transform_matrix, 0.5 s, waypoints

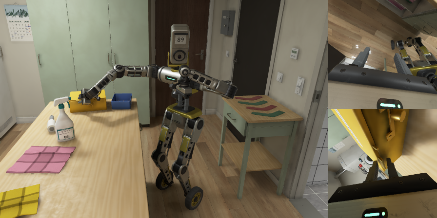R 593 -484 104, 8 -87 -48, 29 48 -83, 25. L 359 330 222, 0 1 -100, -40 -92 -1, 70. Base. Camera 1404 1195 746, -66 -65 -37, -70 71 1
right matrix: -0.955 0.286 0.076 0.593 0.076 0.485 -0.871 -0.484 -0.286 -0.826 -0.485 0.104; gripper: 0.025
left matrix: 0.916 -0.400 0.002 0.359 -0.400 -0.916 0.005 0.330 0.000 -0.006 -1.000 0.222; gripper: 0.070
base: 0.000 0.000 0.000

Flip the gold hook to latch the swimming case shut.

right matrix: -0.955 0.285 0.076 0.599 0.077 0.490 -0.868 -0.465 -0.285 -0.824 -0.490 0.120; gripper: 0.024
left matrix: 0.917 -0.400 0.001 0.359 -0.400 -0.916 0.005 0.330 -0.001 -0.006 -1.000 0.222
